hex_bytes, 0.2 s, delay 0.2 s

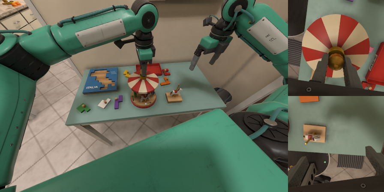R 277 279 391, 0 100 0, 93 0 37, 110. L -4 300 369, -2 100 0, -19 0 98, 28. Camera 518, 0 81 59, 100 0 0

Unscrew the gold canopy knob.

8008008008008008000007F97F87FF800800800990
